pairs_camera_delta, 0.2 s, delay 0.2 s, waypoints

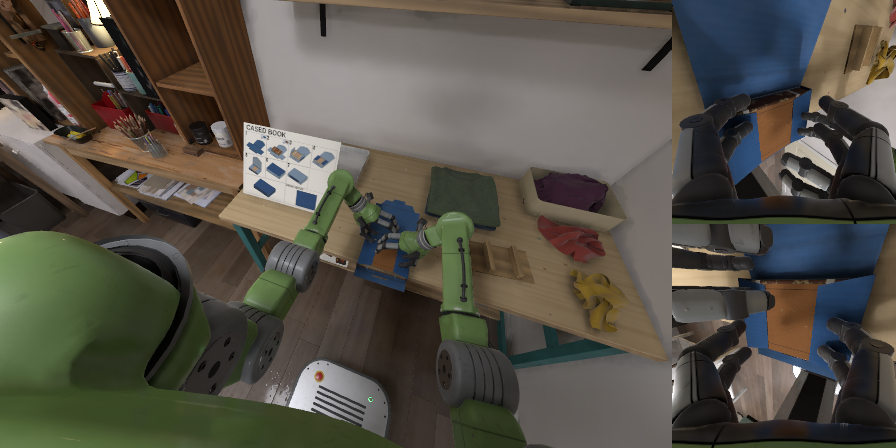R 189 100 762, -41 35 84, 84 49 21, 90, tips 18 -50 147, 18 56 147, -18 50 147, -18 -50 147. L 173 36 805, 63 63 45, 70 -21 -68, 76, tips 18 46 147, 18 -46 147, -18 -47 147, -18 45 147. Base. Camera 737, 0 -61 -79

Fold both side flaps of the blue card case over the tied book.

R: position x=-5 y=+4 z=+3 rotation rx=+1.9 ry=+4.7 rz=-3.0 grip=+12 thumb thumb_x=+0 thumb_y=-4 thumb_z=+0 index index_x=+0 index_y=+8 index_z=-2 middle middle_x=+0 middle_y=+20 middle_z=-3 ring ring_x=+0 ring_y=-4 ring_z=+0 | L: position x=+1 y=+1 z=+2 rotation rx=+0.4 ry=+0.0 rz=-0.7 grip=-1 thumb thumb_x=+0 thumb_y=+0 thumb_z=+0 index index_x=+0 index_y=+0 index_z=+0 middle middle_x=+0 middle_y=-4 middle_z=+1 ring ring_x=+0 ring_y=+0 ring_z=+0 | base forward=+0 left=+0 turn_left=+0.0
